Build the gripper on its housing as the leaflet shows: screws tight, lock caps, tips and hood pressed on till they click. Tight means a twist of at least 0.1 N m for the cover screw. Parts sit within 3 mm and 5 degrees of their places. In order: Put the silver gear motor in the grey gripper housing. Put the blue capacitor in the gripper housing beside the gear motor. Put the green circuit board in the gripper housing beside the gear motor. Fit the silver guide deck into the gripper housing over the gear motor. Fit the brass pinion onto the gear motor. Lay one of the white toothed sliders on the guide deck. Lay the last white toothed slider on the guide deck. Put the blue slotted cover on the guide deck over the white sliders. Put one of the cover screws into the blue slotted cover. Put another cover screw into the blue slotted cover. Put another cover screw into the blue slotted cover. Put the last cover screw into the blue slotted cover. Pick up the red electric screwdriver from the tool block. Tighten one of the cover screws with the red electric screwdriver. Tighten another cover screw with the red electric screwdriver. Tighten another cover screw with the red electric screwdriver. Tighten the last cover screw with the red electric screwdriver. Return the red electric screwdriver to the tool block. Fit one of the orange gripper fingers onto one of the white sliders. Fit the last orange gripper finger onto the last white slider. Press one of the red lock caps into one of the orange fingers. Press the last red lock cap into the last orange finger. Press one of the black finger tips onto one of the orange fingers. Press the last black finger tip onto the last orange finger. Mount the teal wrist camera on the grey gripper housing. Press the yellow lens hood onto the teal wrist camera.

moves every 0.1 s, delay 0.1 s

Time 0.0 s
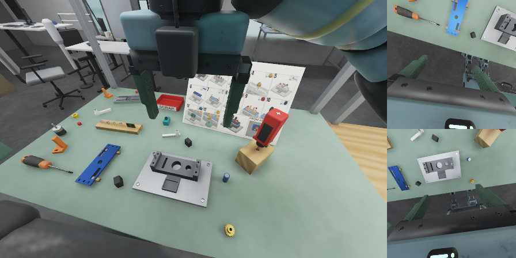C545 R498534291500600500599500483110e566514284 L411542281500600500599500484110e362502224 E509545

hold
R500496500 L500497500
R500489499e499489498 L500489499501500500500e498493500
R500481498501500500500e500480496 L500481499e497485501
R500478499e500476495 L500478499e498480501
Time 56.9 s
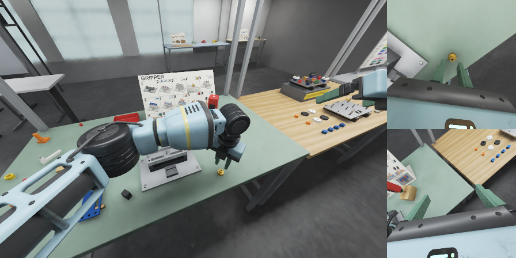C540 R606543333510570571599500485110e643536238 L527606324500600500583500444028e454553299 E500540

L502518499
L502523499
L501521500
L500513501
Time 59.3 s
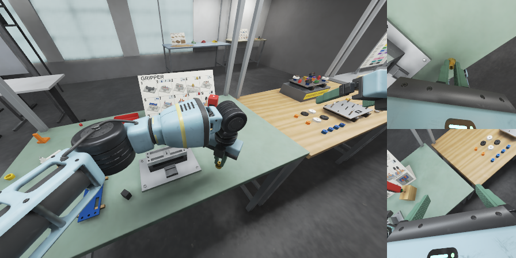C540 R606544333510570571599500485110e643536238 L523604324500600500587500450013e450552299 E500540

L455487510500478500500
L454488510500477500500e458495500
L454488511499476500500e460493498
L453487511499476500500e463493497
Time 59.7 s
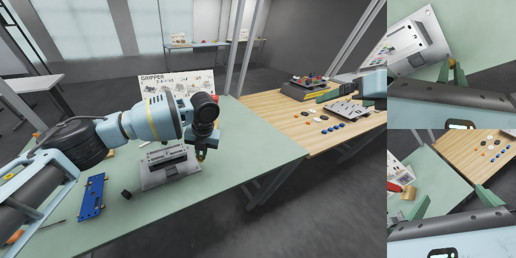C540 R606544334510570571599500485110e643536238 L504599329500600501598500480013e433551301 E500540

L453487511500477501500e464493495
L454487511500478501500
L456487511500478500500
L460491511500479500500
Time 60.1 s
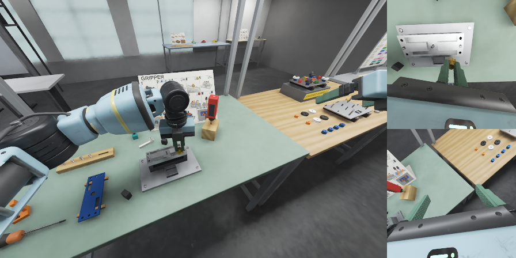C540 R606544334510570571599500485110e643536238 L484593334500600501599500516013e416548298 E500540

L474502508500486500500
L488513504500494500500
L496511502
hold
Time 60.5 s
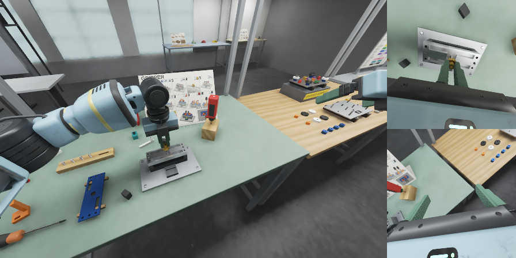C540 R606544334510570571599500485110e643536238 L472594337500600500593500537013e408550296 E500540

hold
hold
L501502499499500501500
L501503499
L500503499
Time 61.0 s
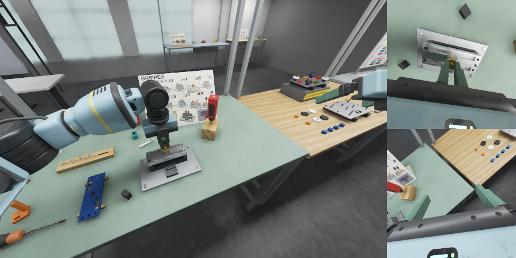C540 R606544334510570571599500485110e643536238 L472595337499600500593500537013e408550296 E500540

L500503500
L500504500
L500505500
L500504500
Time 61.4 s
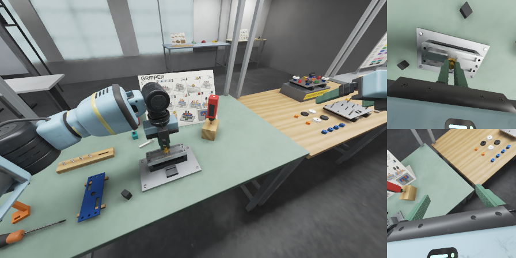C540 R606544334510570571599500485110e643536238 L472596337499600500593501537013e408551296 E500540

L500504500
hold
hold
hold
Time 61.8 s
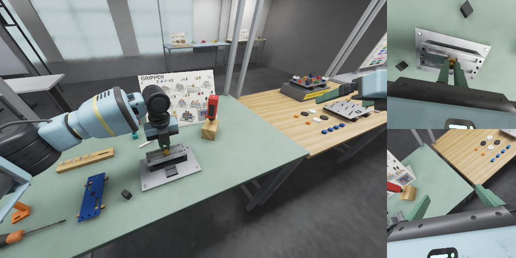C540 R606544334510570571599500485110e643536238 L472598337499600500593501537013e408552295 E500540

L500503501
L500506501
L500508500
L500507500
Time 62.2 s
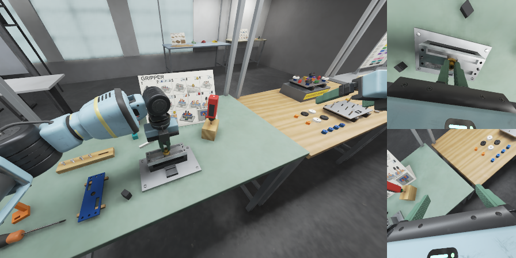C540 R606544334510570571599500485110e643536238 L472600337499600500593501537013e408553295 E500540

L499505500
L499502500500499500514
L499500500500499500508
L500500500
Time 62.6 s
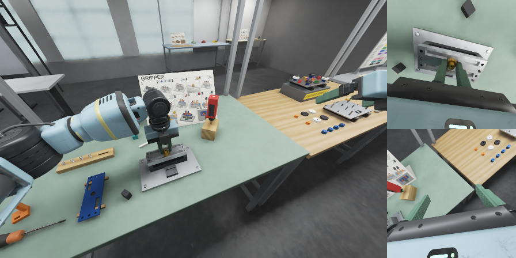C540 R606544334510570571599500485110e643536238 L471602337499600500593501538024e408554295 E500540

hold
hold
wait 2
L500488500
L498478502500502500504e501486502
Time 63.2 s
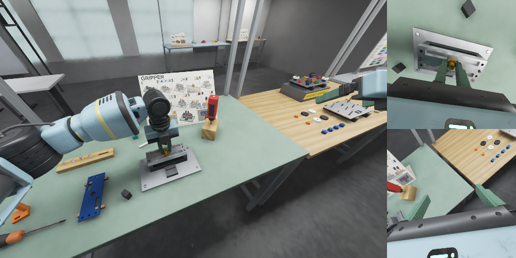C540 R606544334510570571599500485110e643536238 L471601337499600500593501538021e408554295 E500540

L491480510500512500500e499485501
L482489519500522500500
L477498524500529500497
L476505527500532500500
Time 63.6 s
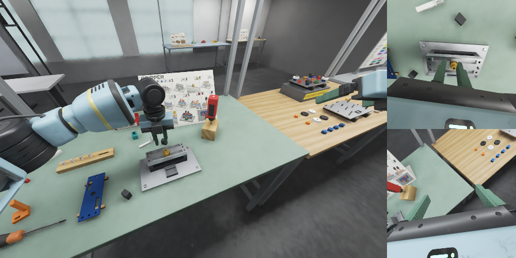C540 R606544334510570571599500485110e643536238 L466594343499600500599501516025e407549295 E500540

L476508528500532500500
L476508528500532500500
L476508528501532500500
L476508529501533500500
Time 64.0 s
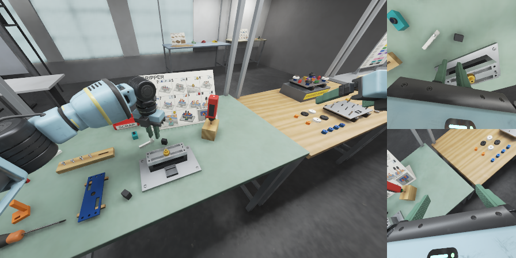C540 R606544334510570571599500485110e643536238 L456597355500600500595500468022e407549296 E500540

L477509529500533500500e512497504
L479511526500530500500
L486515518501520500500
L494518509501510500500
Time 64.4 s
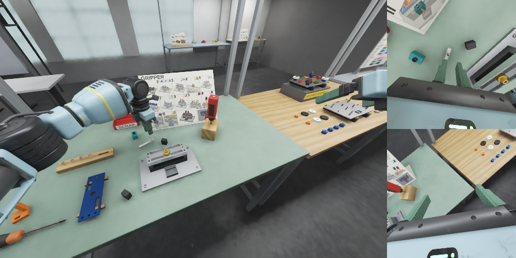C540 R606544334510570571599500485110e643536238 L446602367500600500571499429022e412549297 E500540

L499512504
L500504501500501501500
hold
hold
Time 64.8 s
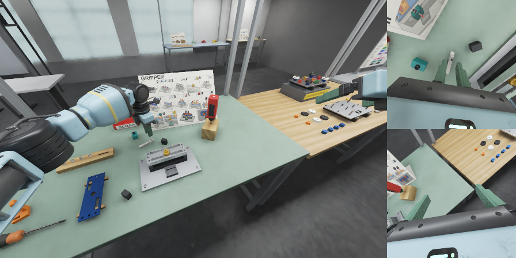C540 R606544334510570571599500485110e643536238 L445606368500600500566500425022e414551298 E500540

L500509500
L501518501500501500500
L501522501
L501521501
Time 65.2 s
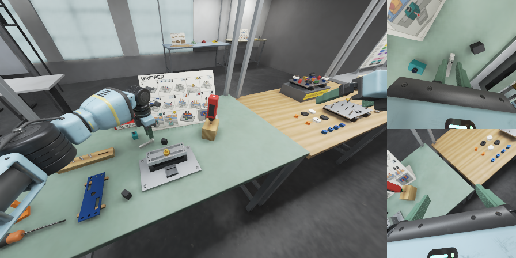C540 R606544334510570571599500485110e643536238 L445611369500600500566500425022e415553298 E500540

L500513500
hold
hold
hold
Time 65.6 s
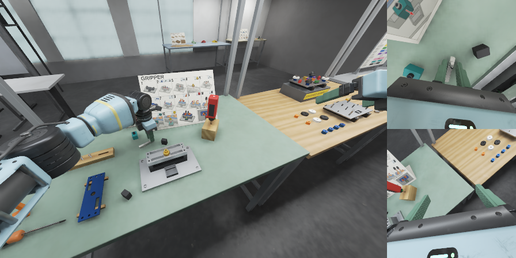C540 R606544334510570571599500485110e643536238 L445615369500600500566500425022e416556298 E500540

L500500500500500500478
hold
hold
hold
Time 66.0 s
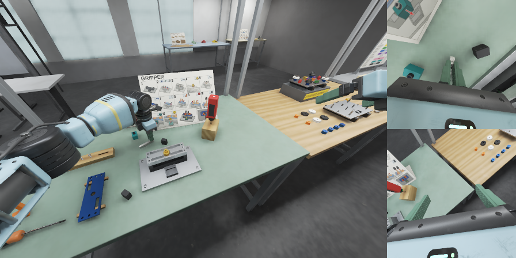C540 R606544334510570571599500485110e643536238 L445615369500600500566500425006e416556298 E500540

L500494500
L500483500
L500475500
L500474500
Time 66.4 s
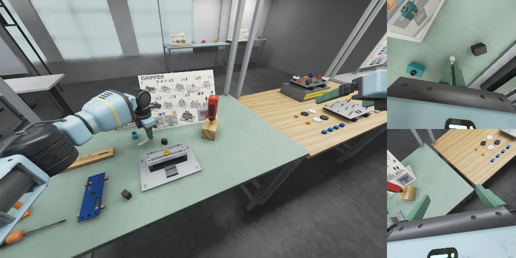C540 R606544334510570571599500485110e643536238 L445611369500600500566500425006e415554298 E500540

L500480500
L499491500e498492499
hold
L500500500
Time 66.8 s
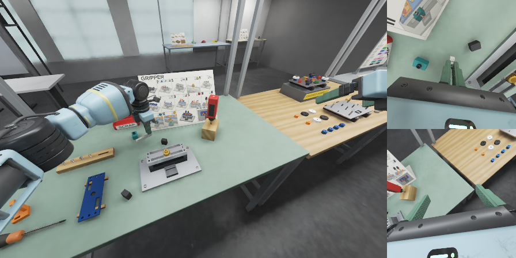C540 R606544334510570571599500485110e643536238 L445604369500600500566500425006e415550298 E500540

hold
L505498496500501500500
L514494490500504500500
L525489483500508499500
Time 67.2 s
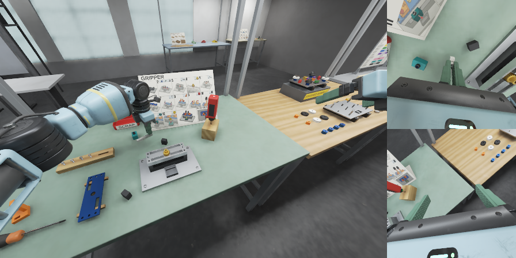C540 R606544334510570571599500485110e643536238 L447603367500600500565500424006e414550298 E500540

L536485475500510499500
L541483470499511500500
L541483471499512500500
L541483472499512499500e508491503
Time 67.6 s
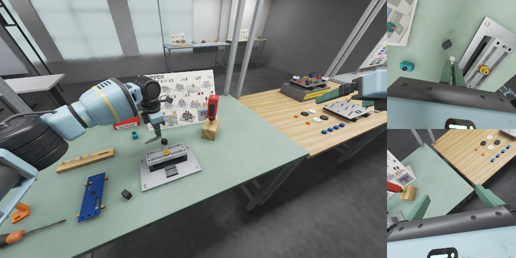C540 R606544334510570571599500485110e643536238 L462597356500600500552500415006e412549297 E500540

L542483471499512499500
L533491477499509500500
L521505486499506500500
L510512494
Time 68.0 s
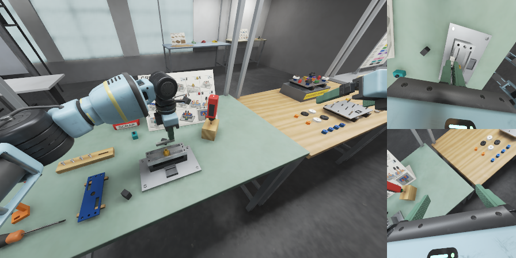C540 R606543333510570571599500485110e643536239 L478591345500600499538499408006e417545299 E500540

L503507498
hold
hold
hold
L500501500499500499500
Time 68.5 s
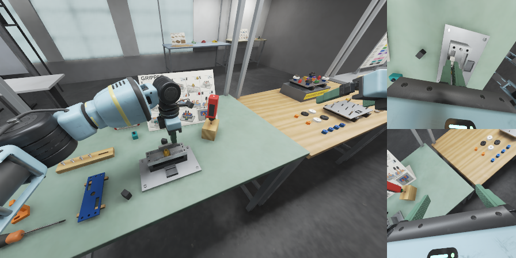C540 R606543333510570571599500485110e643536238 L479594344501600499537499407006e418547299 E500540

L500502500498500499500
L499504500498500500500
L499504500
L500505500
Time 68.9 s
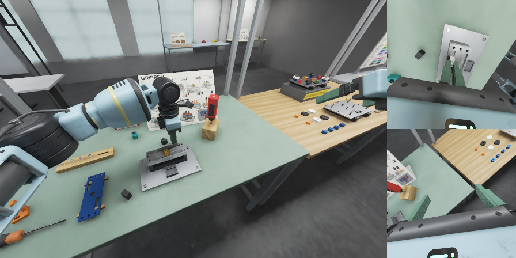C540 R606543333510570571599500485110e643536238 L479595344501600497537496407006e418548299 E500540

L500505499
L500505499
L499504500
hold
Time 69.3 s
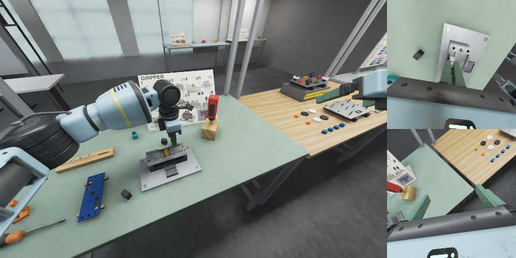C540 R606543333510570571599500485110e643536238 L479597344501600496537496407006e418549299 E500540

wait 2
L500499500
L499496500
L500496500
L501498501499500501500
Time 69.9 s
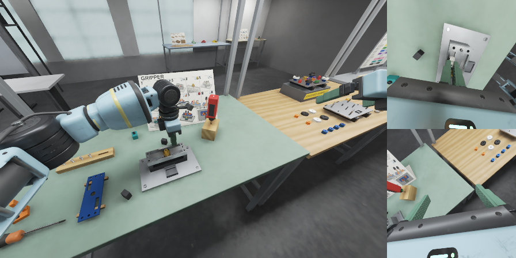C540 R606543333510570571599500485110e643536238 L479596344501600496537496407006e418549299 E500540

L501502501
L500504500
L499505500
L499504500
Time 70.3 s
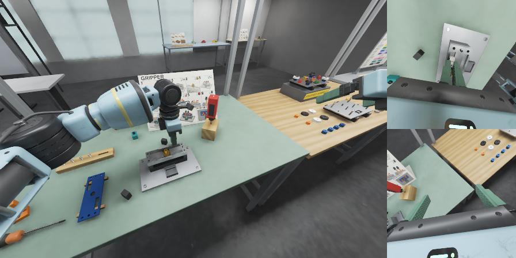C540 R606543333510570571599500485110e643536238 L479597344500600495537496407006e419549299 E500540

hold
hold
hold
L501505500
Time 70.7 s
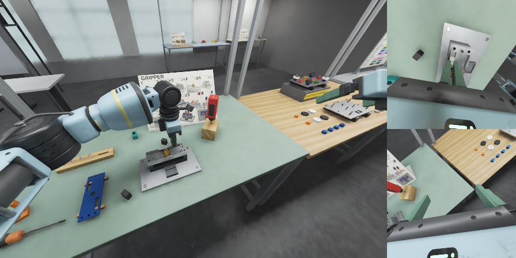C540 R606543333510570571599500485110e643536238 L479598344500600496537496407006e419549299 E500540

L502509501500500499500
L501507501
L500502500500500500514
L500502500500500500508
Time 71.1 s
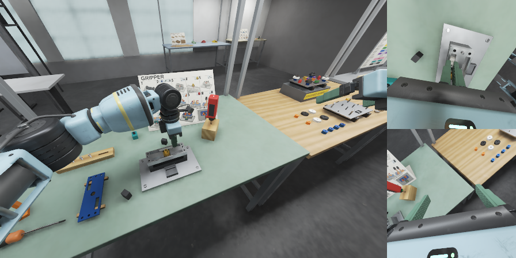C540 R606543333510570571599500485110e643536238 L480600345501600496537496407008e419551299 E500540

hold
hold
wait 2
L500486500
L498474500500499500508
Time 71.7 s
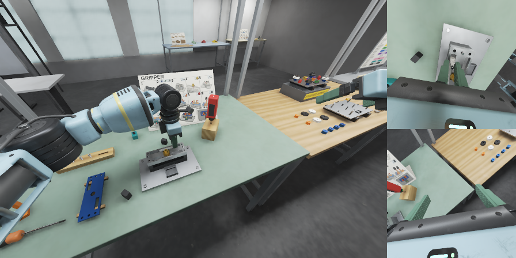C540 R606543333510570571599500485110e643536238 L480601344501600496537496407014e419551299 E500540

L482475500500497500500e486485497
L463484499500494500500e470489492
L449494498500492500500
L444501497500491500500
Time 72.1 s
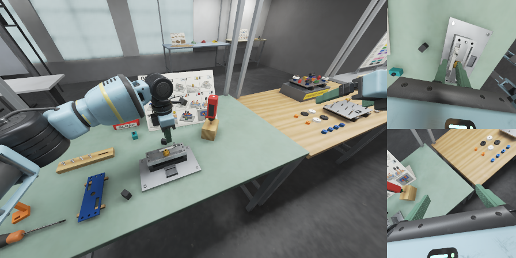C540 R606544334510570571599500485110e643536238 L471591345501600496542496409022e412546297 E500540

L444503497500491500500
L447502496500491501500
L447504496500491501500e465499479
L446505497500491500500
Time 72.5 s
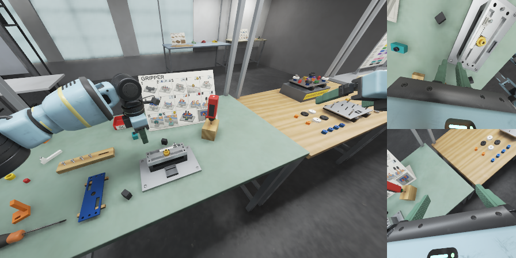C540 R606544334510570571599500485110e643536238 L447592343501600497554496416022e394548289 E500540

L445504497500491500500
L445505497501491501500
L446505497501491501500
L446505497500491500500
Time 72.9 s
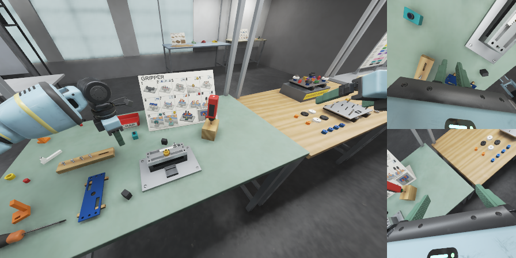C540 R606544334510570571599500485110e643536238 L423594342502600498565497424022e380548279 E500540

L445504497500491500500e480497478
L445503497501491501500
L446503497501491501500
L446505497500491501500
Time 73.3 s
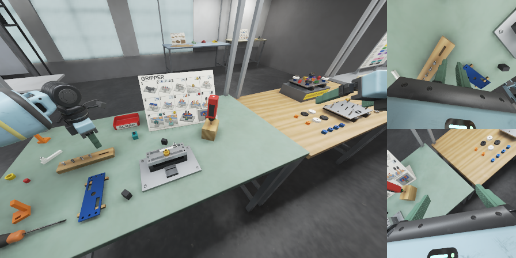C540 R606544334510570571599500485110e643536238 L399596341502600499575498434022e371548269 E500540

L446504497500491501500
L446503497500491500500
L445503498501491500500
L445504499501491501500e497497496
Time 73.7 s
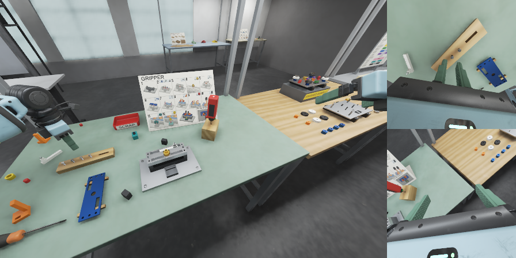C540 R606544334510570571599500485110e643536238 L375598339501600499583498445022e367549263 E500540

L445504499500491501500e501497501
L445504498500491501500e504499505
L450504498501492501500e505498509
L455503499501493501500
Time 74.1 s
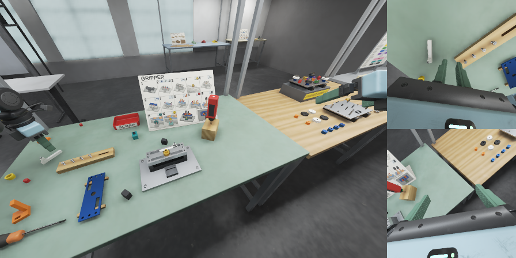C540 R606544334510570571599500485110e643536238 L350599338501600499590499457022e367548264 E500540

L464506499500495501500
L478514499500497501500
L490517500500498501500
L496510500
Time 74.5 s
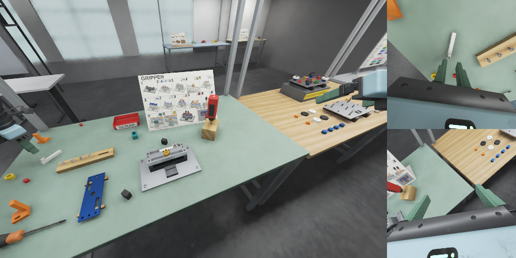C540 R606544333510570571599500485110e643536238 L335603337501600500593499464022e371548270 E500540

hold
hold
hold
L500510500
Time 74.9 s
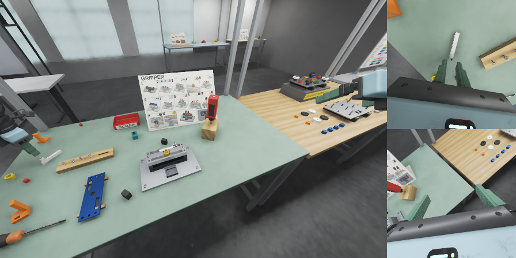C540 R606544334510570571599500485110e643536238 L334605337500600500594500465022e372549271 E500540

L500519500500501500500
L500523500
L500521500
L500513500
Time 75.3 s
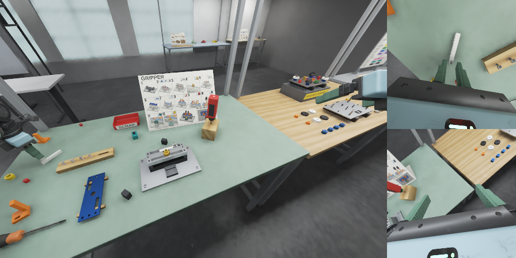C540 R606544334510570571599500485110e643536238 L334612337500600500593500464022e373552271 E500540

L500504500
hold
hold
hold
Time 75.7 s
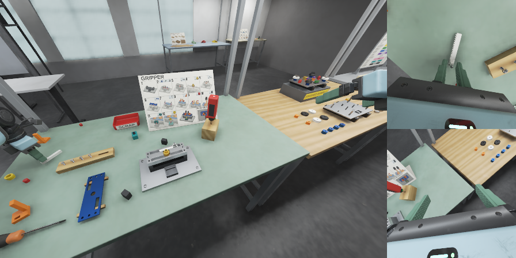C540 R606544334510570571599500485110e643536238 L334615337500600500593500464022e374554272 E500540

L500500500500500500478
hold
hold
hold
hold
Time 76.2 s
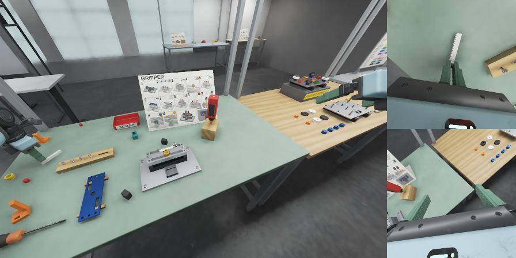C540 R606544334510570571599500485110e643536238 L334615337500600500593500464006e374554272 E500540

hold
L500494500
L499482500
L500475500
L501475499
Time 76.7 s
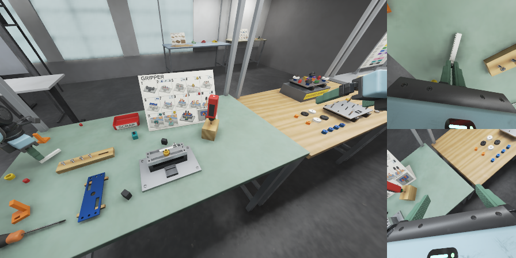C540 R606544334510570571599500485110e643536238 L334612337500600500593500464006e373552271 E500540

L501482499
L500491500
hold
hold
